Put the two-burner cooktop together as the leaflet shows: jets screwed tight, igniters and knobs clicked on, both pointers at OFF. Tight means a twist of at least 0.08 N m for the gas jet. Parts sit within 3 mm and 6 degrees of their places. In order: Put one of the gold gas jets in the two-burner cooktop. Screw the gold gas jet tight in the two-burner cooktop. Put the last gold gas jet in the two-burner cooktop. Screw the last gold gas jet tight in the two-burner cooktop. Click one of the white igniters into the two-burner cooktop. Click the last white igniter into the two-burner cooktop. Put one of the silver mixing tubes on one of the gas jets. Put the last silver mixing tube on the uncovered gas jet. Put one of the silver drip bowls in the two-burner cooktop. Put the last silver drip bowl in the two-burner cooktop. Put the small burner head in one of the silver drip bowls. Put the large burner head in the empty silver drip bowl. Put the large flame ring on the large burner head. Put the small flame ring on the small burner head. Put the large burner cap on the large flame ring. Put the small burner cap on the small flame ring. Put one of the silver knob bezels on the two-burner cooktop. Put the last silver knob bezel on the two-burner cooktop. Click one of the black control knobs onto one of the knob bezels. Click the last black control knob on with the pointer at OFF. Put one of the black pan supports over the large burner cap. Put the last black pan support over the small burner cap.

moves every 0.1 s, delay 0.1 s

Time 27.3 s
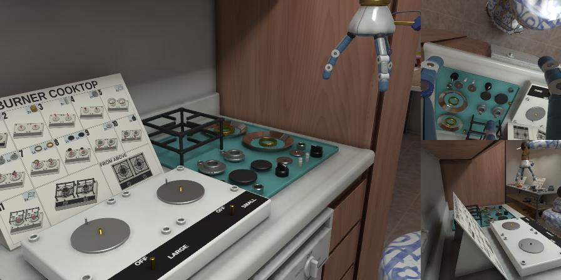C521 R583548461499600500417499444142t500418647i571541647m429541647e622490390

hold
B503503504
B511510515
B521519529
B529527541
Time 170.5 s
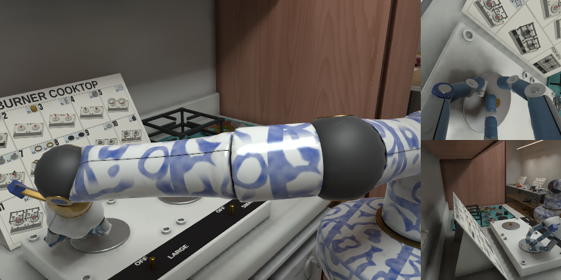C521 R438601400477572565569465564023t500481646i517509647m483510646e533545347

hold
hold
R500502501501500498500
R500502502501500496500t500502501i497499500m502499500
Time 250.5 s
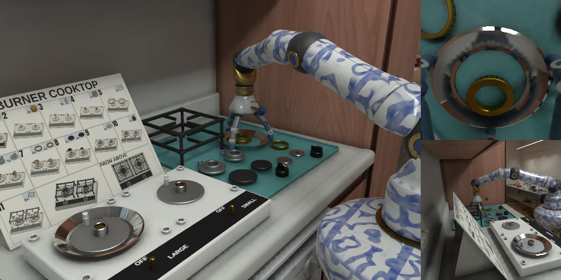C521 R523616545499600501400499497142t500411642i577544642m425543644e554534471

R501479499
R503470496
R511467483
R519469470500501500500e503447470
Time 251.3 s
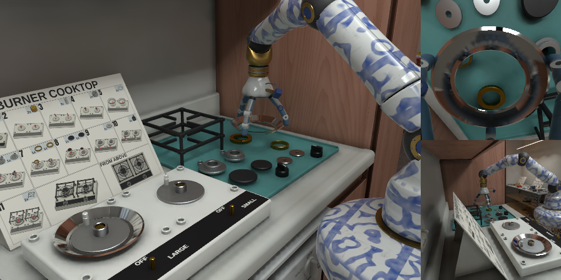C521 R535597527499600502400499500142t500410642i577544643m425543644e560502451

R505488450499503499500
R493489450499503499500
R481492453499503499500
R472494456499503499500
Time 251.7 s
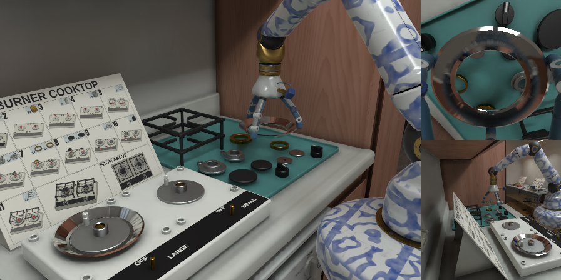C521 R535592505499600502400499504142t500410642i577544643m425543644e563490435

R466494458499503500500
R463494460499503500500
R463495462499503500500i491495504m509494504
R462496462499503500500
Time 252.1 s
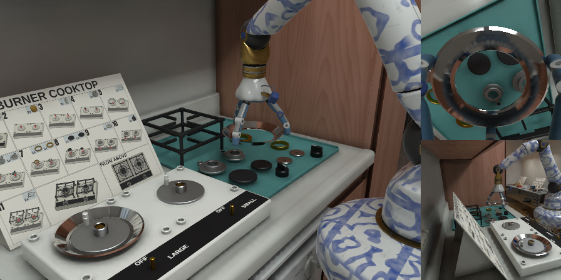C521 R521590487500600502400499509142t500410642i577544643m425543644e562488426

R462495461499503500500
R462494462499503500500e489500483
R464494463
R464495461500502500500
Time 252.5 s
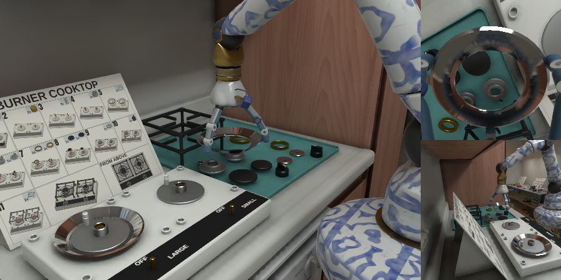C521 R504588470500600501401500513142t500410642i577544643m425543644e557488419

R463495460500503501500
R463497461
R465504461499501500500
R468512463499502500500
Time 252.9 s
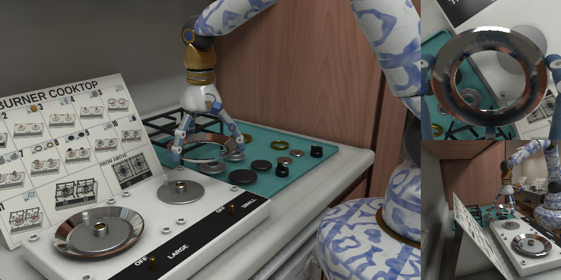C521 R488587453500600502401500517142t500410642i577544643m425543644e551490413

R477525473
R487535485500500501500
R495532494
R498522499
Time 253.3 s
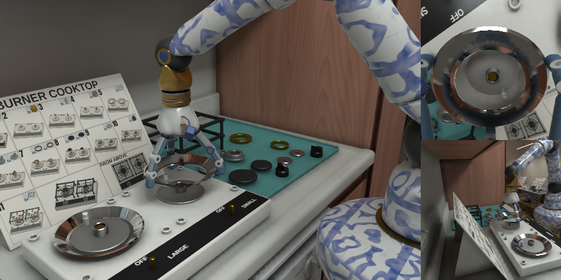C521 R480598443500600501402500518142t500410642i577544643m425543644e544495411

R500510501
R501503501
R501500500
Ri493495504m510494505
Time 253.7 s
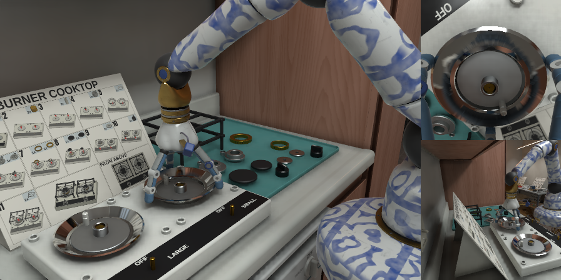C521 R479603443500600501402499518142t500410642i577544643m425543644e543496412

hold
R500501501
R501503501
R501506501
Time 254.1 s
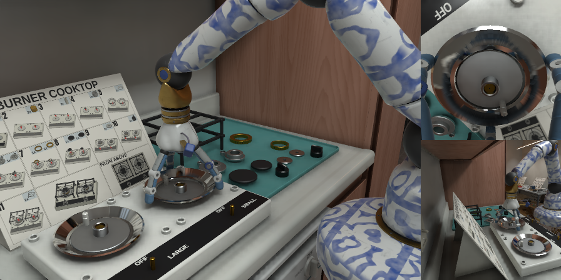C521 R479603443500600501402499518142t500410642i578544643m426543645e542496412

R500506500
R500504500
hold
hold
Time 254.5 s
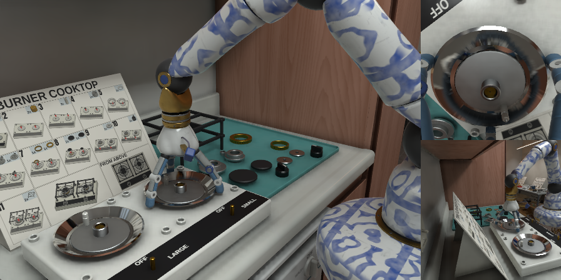C521 R480605443499600501402499518142t500410642i577544643m425543644e542497412

Rt500504502i494497503m507495503
R500499499t500501501i498499501m502498501
R500498499t500499500i501500500m499500500
R500498500t500499499i502501499m499501499
R500498500t500498498i502501498m499501499
R500496500t500498498i502501498m499501499
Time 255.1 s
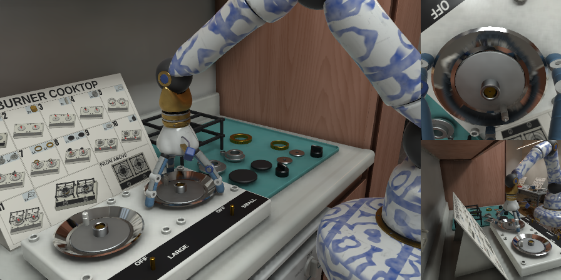C521 R480605443500600501402499518142t500408641i578545642m423544643e542497412

R500488501t500495496i505503496m494504495
R502480505t500505503i497499502m503499502
R510480518500501500500t500511507i491495506m509495504e509494502
R517485531500502500500t500513508i489494507m511494506
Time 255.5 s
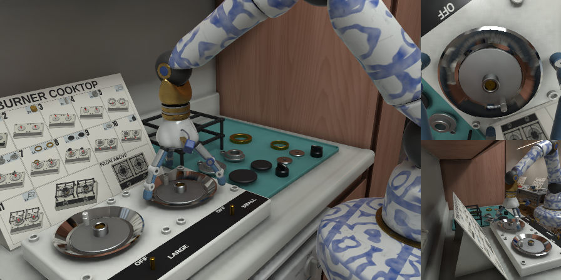C521 R480599445499600501402499518142t500409641i580545641m422545642e545494412

R520493538500503500500t500510504i489494504m510494503
R521499540500503499500t500507501i490495501m508495501
R521502540500504499500t500505500i490494500m511494500
R520502540500504500500t500504500i490494500m510494500
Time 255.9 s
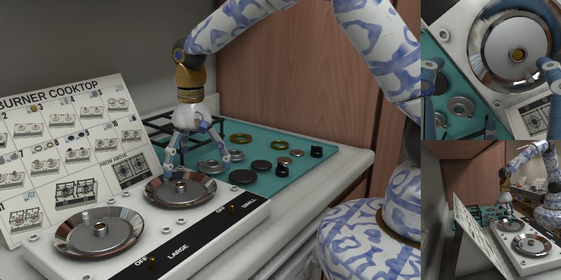C521 R489596461500600501402500522135t500422646i565537647m436537647e548494419

R521502540500504500500t500505500i489494500m510494500
R522502540501505500500t500510500i489494500m510494500
R521502540501505500500t500510500i489494500m510494500
R521501540500504500500t500510500i489494500m510494500
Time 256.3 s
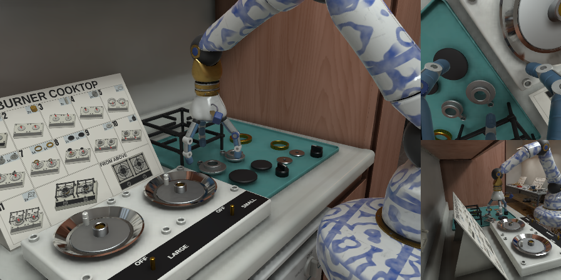C521 R498597479500600501404499529109t500431647i552530646m449529647e549496427

R520502540500504500500t500509500i489494500m511494500
R519503538500505500500t500509500i490495500m509495500
R520502538501504500500t500509500i496497500m504498500
R521504538501503500500t500510500i497498500m503498500
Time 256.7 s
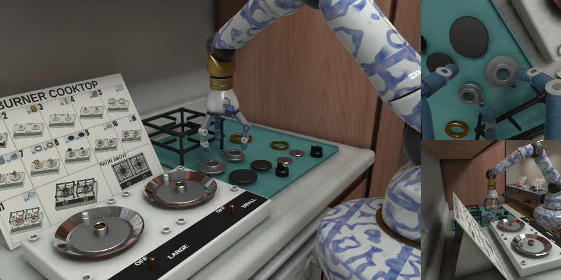C521 R506598496500600500406500535083t500443647i540523647m460523647e549499437

R519512534t500510500m502499500e498513519
R514519527501502500500t500505500m501499500
R508521515t500506499i488493498m512494498
R504518505t500502500i499500500m501500500
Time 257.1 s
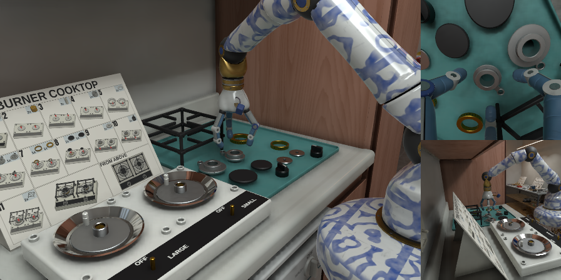C521 R514604509500600501407500538074t500453647i538522647m462522647e548505444

R501510500t500506499i494497499m506497499
Rt500501501i505503501m495503501
hold
hold
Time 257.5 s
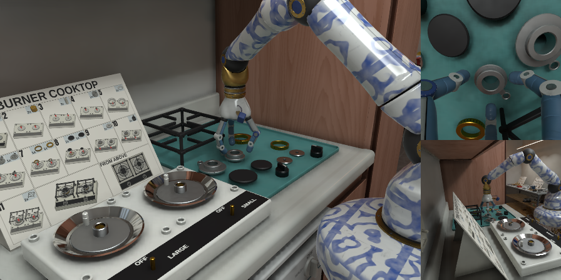C521 R514608510500600501408499538066t500457647i534520646m466520646e548506445

R499507501m498501500
R500515501
R500517500
R500514500
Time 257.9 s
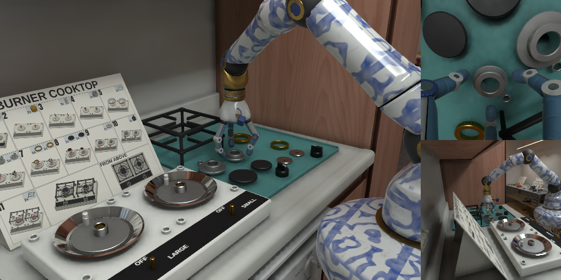C521 R514612510500600502408500538071t500456647i537522647m463522647e547508446

R500508500
hold
hold
Rt500504500i498498500m502498500
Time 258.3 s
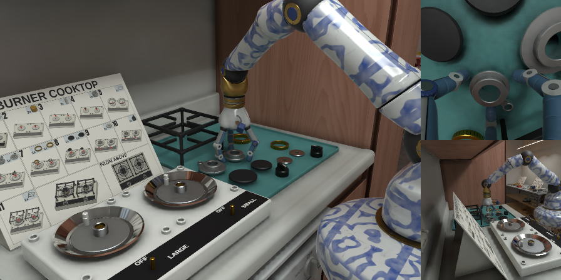C521 R514615510500600502407499538071t500456647i537522647m463522647e546509447

Rt500506500i496497500m504497500
Rt500506500i496497500m504497500
Rt500506500i495498500m505498500
Rt500506500i495498500m505498500
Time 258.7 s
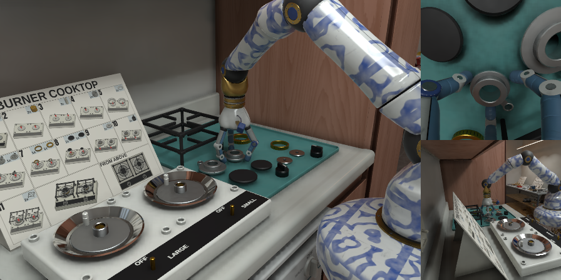C521 R514615510500600502407499538060t500463647i533519647m466519647e546509447

Rt500507500i495497500m505498500
Rt500503499i498499499m501499499
Rt500505498i494496498m506496498
Rt500508497i491494497m509494497
hold
Rt500507498
hold
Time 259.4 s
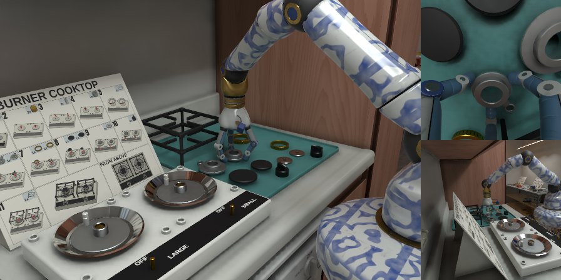C521 R514615510500600502407499538055t500466647i531518646m469519646e546509447

hold
R500496499
R500491499
R499483497
R497476493
R490476480
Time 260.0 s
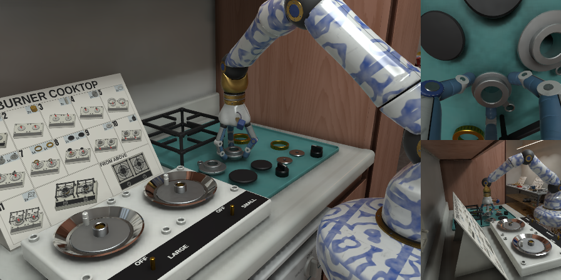C521 R514610509500600502408499538055t500466647i531518646m469519646e548505444

R482479466
R478484458
R477488456
R477490456499499500500
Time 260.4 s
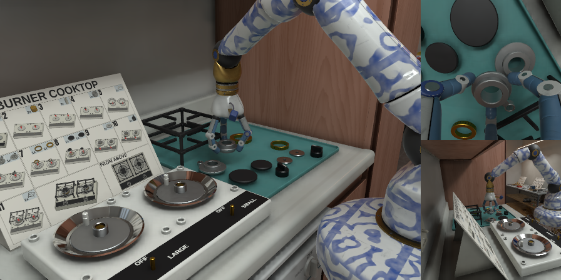C521 R506602494500600502407499538055t500466647i531518646m469519646e548498433

R477491456
R477492455
R477492456e496494475
R476492456
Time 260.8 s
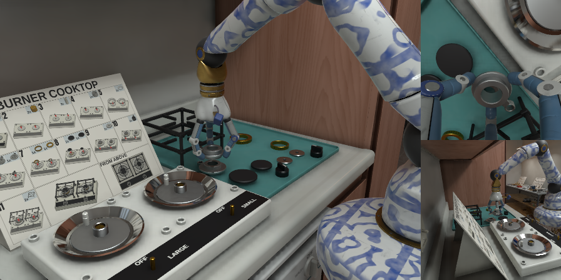C521 R496598475500600502407499537055t500466647i531518646m469519646e547495422

R477492456
R478492456i491496498
R478492457
R479495459500499500500
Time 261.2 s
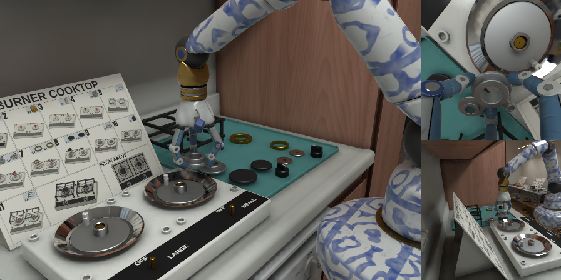C521 R486595455500600502407499537055t500466647i531518646m469519646e547493413

R483500464
R490507478
R496511492
R499508499
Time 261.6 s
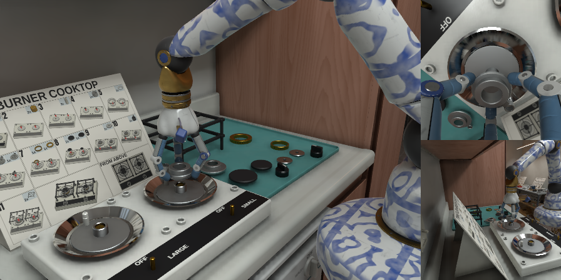C521 R480596443500600502407499537055t500466647i530519647m468518646e544494409

hold
hold
hold
R501502500
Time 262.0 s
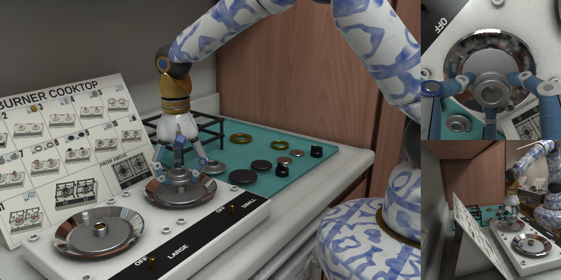C521 R480598443500600502407499537055t500466647i530519647m468518646e544494409

R502505499
R502508499
R501510499
R500510500
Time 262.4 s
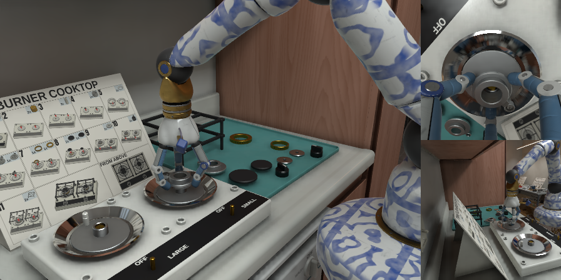C521 R480601442500600502407499536055t500466647i530519646m468518646e543495410

R500509500
Ri492494497
R501501500
hold
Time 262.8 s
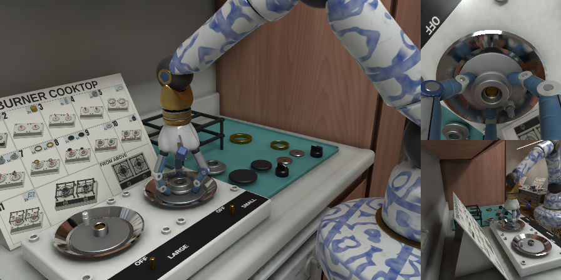C521 R480604442500600502407499536055t500466647i531518646m468519646e542496410

hold
Rt500505499i494496499m507496499
R500499500t500502500i498499500m502499500
R500498500t500499500i501500500m499500500
R500496500t500499500i501501500m499500500
R500487500t500498500i501501500m498501500
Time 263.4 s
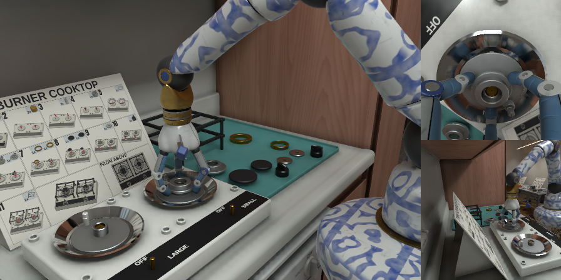C521 R480603442500600502407499537058t500464647i532519647m467519647e543496410

R501478503500501500500t500501500i499500500m501500500
R505474516500504500500t500496500i502501500m498501500
R510478530500507500500t500491500i508504500m493504500
R515492541499512500500t500485500i513507500m488507500
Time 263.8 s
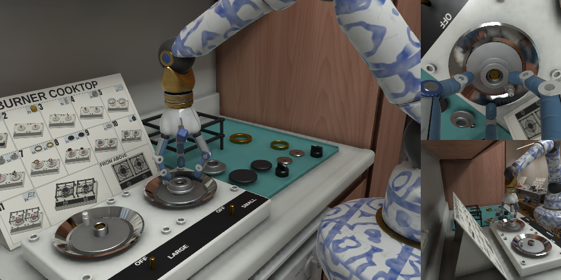C521 R483593449500600502409499542064t500460647i534520647m465521647e546493412

R517505546499517500500m490505500
R518512548500521500500i506503500
R518513549501523500500e490511517
R518513549501523500500e489514518
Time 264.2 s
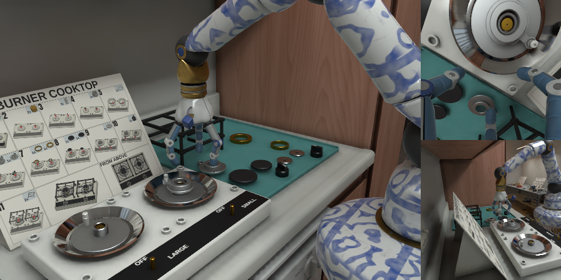C521 R490597470500600501426500567086t500449647i544526647m455526647e544496420

R517515547500521500500
R516516543500517500500
R515517539501513500500
R509517524501507500500
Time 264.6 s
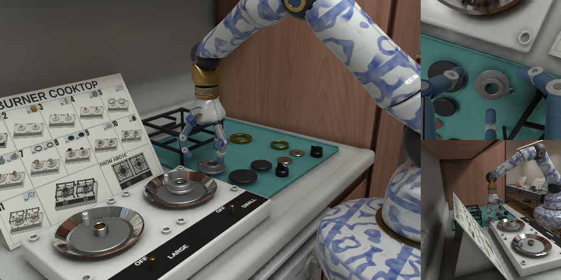C521 R497604489501600500446500584086t500449647i544526647m455526647e540503430

R503515509
R500509501
hold
hold
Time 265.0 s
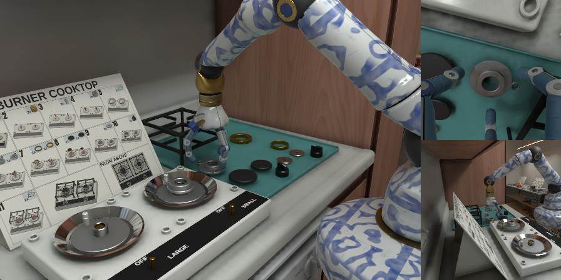C521 R498608491501600501447500585086t500449647i544526647m455526647e539506432

hold
R500507500
R501514501
R501515501
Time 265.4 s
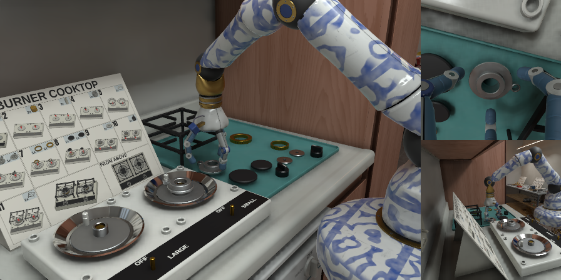C521 R498611492501600501447500585086t500449647i544526647m455526647e538507432

R501513500
R500508500
hold
hold
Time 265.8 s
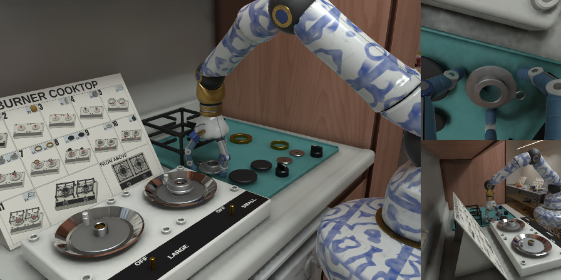C521 R498615492501600501447500585086t500449647i544526647m455526647e537508433

Rt500503500i498499500m502499500
Rt500505500i496498500m504498500
Rm504498500
Rt500505500i496497500m504498500
Rt500505500i496497500m504498500
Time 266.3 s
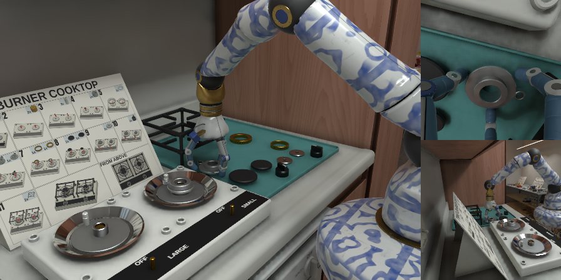C521 R498615492501600501447500585077t500454647i541524647m459524647e537508433

Rt500505500i496497500m504498500
Rt500500499i495498500m504497500
Rt500502499i498499499m502498499
Rt500506499i494496499m506496499
Rt500509499i491495498m509495498
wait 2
R500495500
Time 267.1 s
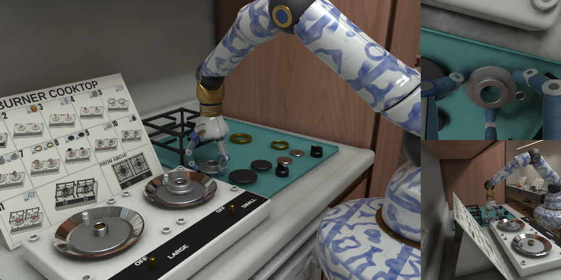C521 R498615492501600501447500585071t500457647i537522647m462522646e537508433

R500489498
R499481491
R498474482
R496472469
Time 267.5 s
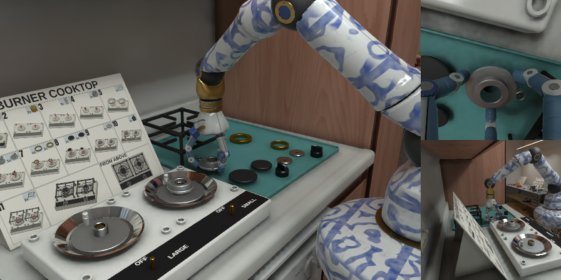C521 R498609489501600501447499585071t500458647i537522647m462522646e540504429

R494474457
R490477451
R485480451
R478484452
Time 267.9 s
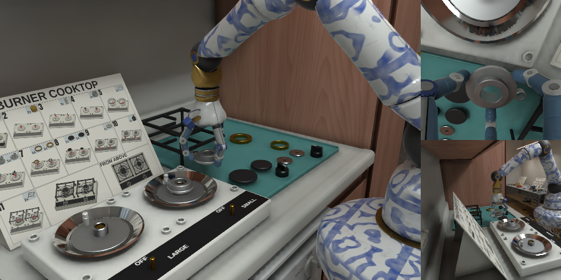C521 R494598471500600502447499585071t500458647i537522647m462522646e545495417

R472487453e496498476
R467490455e492502477
R466492456e490505481
R467492456e491507483
